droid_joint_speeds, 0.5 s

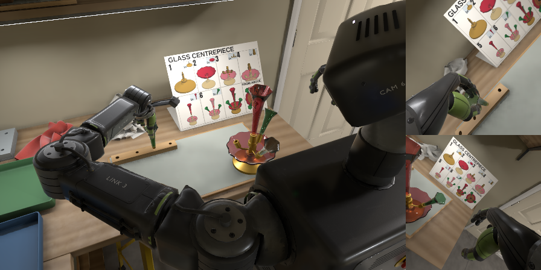R joints 112 83 -89 126 -98 78 -140, 409 -324 247, 0 0 -100, 100 8 0, 66, tips 15 6 125, 24 87 126, 7 87 125, -10 40 66, -21 39 59. L joints 91 44 -96 85 -109 52 -146, 615 203 109, 0 0 -100, -96 26 0, 21, tips 15 -27 124, 24 -64 125, 7 -64 125, -10 -40 65, -21 -39 59. Torso joints 431. Base. Camera -135 324 700, 71 -30 -63, -39 -92 0

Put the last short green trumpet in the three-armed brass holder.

[0.00, 0.00, 0.00, 0.00, 0.00, 0.00, 0.00, 0.32, 0.000, 0.000, 0.000, 0.000, 0.000, 0.000, 0.000, 0.000, 0.000, 0.000, 0.000, 0.000, 0.000, 0.000, 0.000, 0.02, 0.00, 0.01, 0.00, 0.02, 0.02, -0.01, 0.95, 0.001, -0.007, -0.003, 0.000, 0.009, -0.003, 0.000, 0.009, -0.002, 0.000, 0.000, -0.009, 0.000, -0.001, -0.005, 0.000, 0.000, 0.000, 0.000]
